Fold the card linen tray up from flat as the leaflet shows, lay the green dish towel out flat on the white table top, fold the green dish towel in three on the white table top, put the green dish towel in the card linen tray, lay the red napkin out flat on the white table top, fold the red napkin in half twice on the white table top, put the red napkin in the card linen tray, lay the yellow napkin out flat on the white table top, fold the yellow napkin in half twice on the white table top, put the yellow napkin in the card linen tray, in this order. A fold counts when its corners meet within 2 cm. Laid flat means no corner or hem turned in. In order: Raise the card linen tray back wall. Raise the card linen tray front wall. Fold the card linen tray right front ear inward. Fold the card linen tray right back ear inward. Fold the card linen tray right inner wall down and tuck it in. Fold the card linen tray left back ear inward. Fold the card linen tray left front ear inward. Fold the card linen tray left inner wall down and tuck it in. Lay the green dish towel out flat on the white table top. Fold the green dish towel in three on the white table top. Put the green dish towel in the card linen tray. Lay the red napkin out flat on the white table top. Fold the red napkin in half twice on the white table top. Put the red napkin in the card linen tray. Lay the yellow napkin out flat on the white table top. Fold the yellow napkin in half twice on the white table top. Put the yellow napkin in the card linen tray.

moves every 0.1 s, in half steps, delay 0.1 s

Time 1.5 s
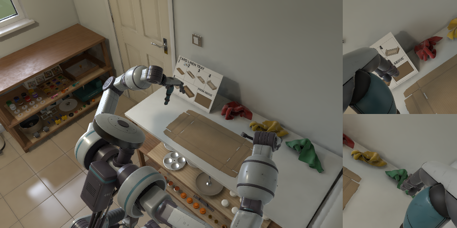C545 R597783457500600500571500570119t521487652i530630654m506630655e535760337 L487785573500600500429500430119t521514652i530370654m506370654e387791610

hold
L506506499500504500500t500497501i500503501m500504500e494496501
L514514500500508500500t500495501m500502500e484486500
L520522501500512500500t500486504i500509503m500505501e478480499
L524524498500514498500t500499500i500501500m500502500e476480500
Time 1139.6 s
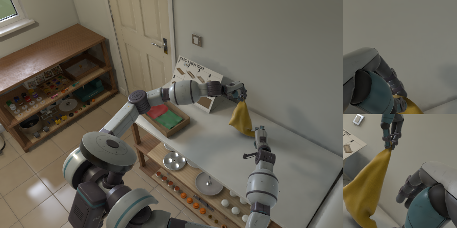C545 R607825517513579560516438577050t521523653i530593655m506593654e559810358 L591793573548588505436538433000t521449652i529432654m506436653e434780561

R486480488508492499500e497504490 L460418488507498503500e473452506
R480490487506492499500e494514487 L457432486505498503500e475460506
R482488489506492499500e494514487 L457438484505498503500
R484494490506492501500 L459444484505498503500
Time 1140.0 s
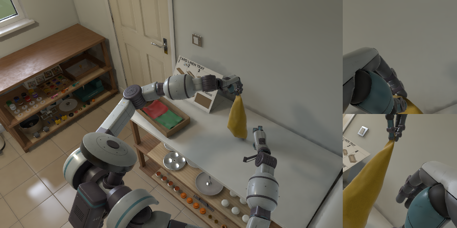C545 R603823515510576565511435575050t521523653i530593655m506593654e558813355 L582779571546588509437540434000t521449652i529432654m506436653e428772562

R489494494506494501500 L461446482505498503500
R491496495504494499500 L459452484505498503500
R491496497504494499500 L459456482505498503500
R490496498504494499500 L459462480503498504500e474470504
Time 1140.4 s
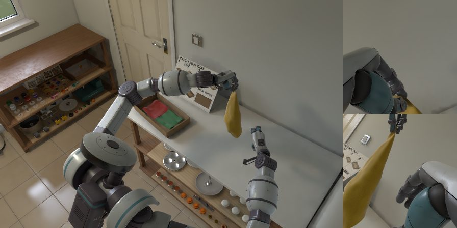C545 R600821513507573568507432573050t521523653i530593655m506593654e557816353 L573768568544589513437541434000t521449652i529432655m506436653e423766564

R491496497502494500500 L459464480503498504500
R493496497502494500500 L461468482
R494500499502494502500 L462474479501500504500
R494500499502494502500 L463474481501498504500
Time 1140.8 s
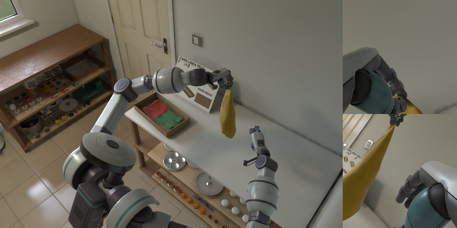C545 R598820512504572570504430572050t521523653i530593655m506593654e556818353 L564761564543589516437542434000t521449652i529432655m506436653e418761565

R494498501502496500500 L463476481503498504500
R496498501502498500500 L476486486e484484500
R498500500
hold
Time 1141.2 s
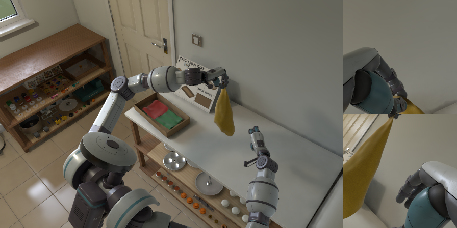C545 R597820512502571571502429571050t521523653i530593655m506593654e556821353 L557756560541590517437542434000t521449652i529432655m506436653e413758566

hold
L500500502
hold
R498498500 L498498500
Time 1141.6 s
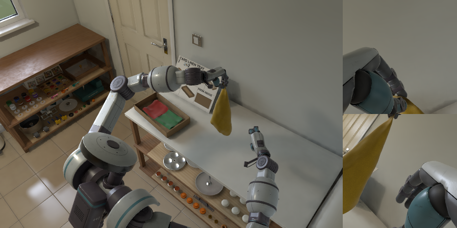C545 R597820512502571571502429570050t521523653i530593655m506593654e556821353 L557756560540590517437541434000t521449652i529432655m506436653e413757566

R498498500 L498498500
R500498500
hold
hold
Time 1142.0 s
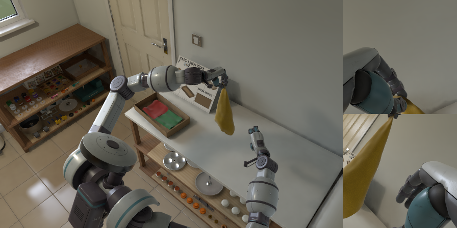C545 R597820512502571571502429571050t521523653i530593655m506593654e556821353 L557756560540590517437541434000t521449652i529432655m506436653e413757566

hold
hold
hold
hold
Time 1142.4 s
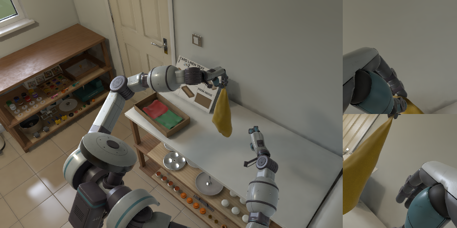C545 R597820512502571571502429570050t521523653i530593655m506593654e556821353 L557756560540590517437541434000t521449652i529432655m506436653e413757566

hold
hold
hold
hold
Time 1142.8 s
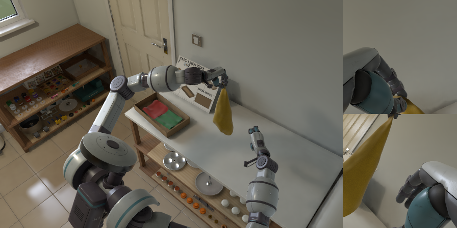C545 R597820512502571571502429570050t521523653i530593655m506593654e556821353 L557756560540590517437541434000t521449652i529432655m506436653e413757566

hold
hold
hold
hold
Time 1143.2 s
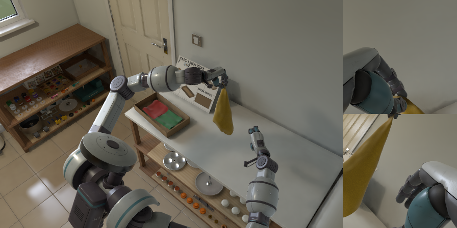C545 R597820512502571571502429570050t521523653i530593655m506593654e556821353 L557756560540590517437541434000t521449652i529432655m506436653e413757566

hold
hold
hold
hold
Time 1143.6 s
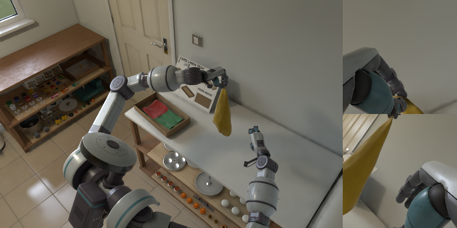C545 R597820512502571571502429570050t521523653i530593655m506593654e556821353 L557756560540590517437541434000t521449652i529432655m506436653e413757566

hold
hold
hold
hold
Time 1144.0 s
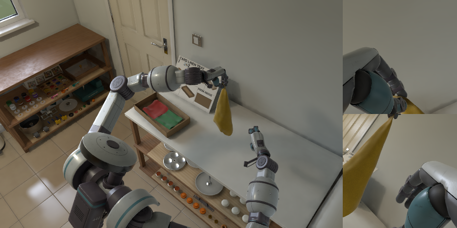C545 R597820512502571571502429570050t521523653i530593655m506593654e556821353 L557756560540590517437541434000t521449652i529432655m506436653e413757566

hold
hold
hold
hold
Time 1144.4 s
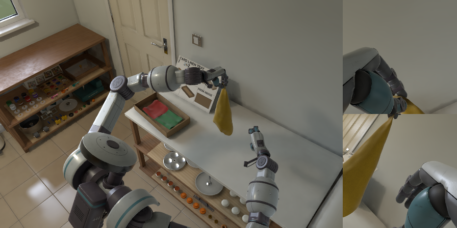C545 R597820512502571571502429570050t521523653i530593655m506593654e556821353 L557756560540590517437541434000t521449652i529432655m506436653e413757566

hold
hold
hold
hold
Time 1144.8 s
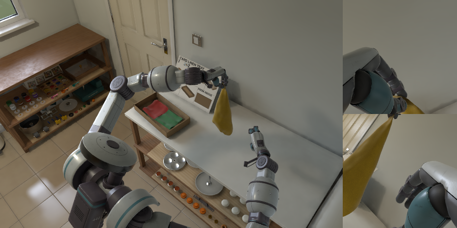C545 R597820512502571571502429570050t521523653i530593655m506593654e556821353 L557756560540590517437541434000t521449652i529432655m506436653e413757566

hold
hold
hold
hold
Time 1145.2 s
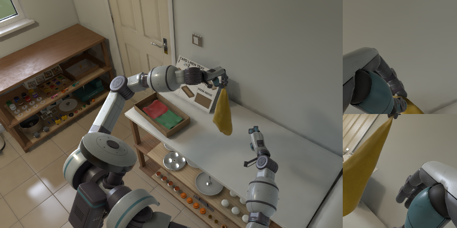C545 R597820512502571571502429570050t521523653i530593655m506593654e556821353 L557756560540590517437541434000t521449652i529432655m506436653e413757566

hold
hold
hold
hold
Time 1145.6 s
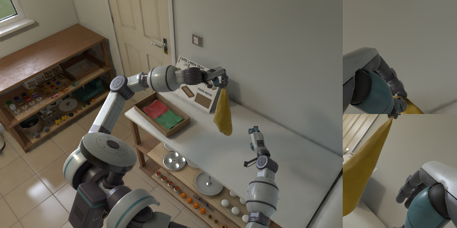C545 R597820512502571571502429570050t521523653i530593655m506593654e556821353 L557756560540590517437541434000t521449652i529432655m506436653e413757566

hold
hold
hold
hold
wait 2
